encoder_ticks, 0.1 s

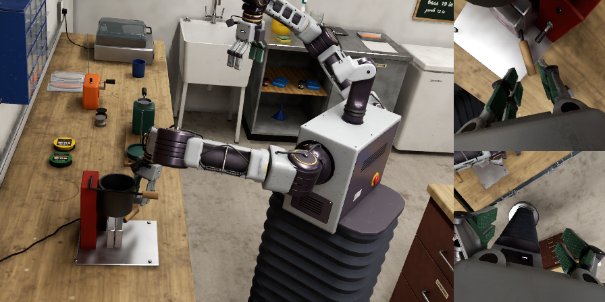R joints 122 17 -74 85 -59 115 -101, 430 14 625, 0 0 -100, 0 -100 0, 112. L joints 98 39 -121 90 84 -74 154, 616 275 112, 5 26 -97, 97 20 10, 40. Torso joints 510. Camera -470 1454 1231, 47 -74 -49, -79 -59 14
3435,2243,1203,3014,1377,3357,901,112,3166,2493,668,3068,3009,1210,3803,40,510

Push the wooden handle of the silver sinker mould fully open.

3435,2243,1203,3014,1376,3357,900,112,3149,2492,666,3056,2999,1224,3800,40,510
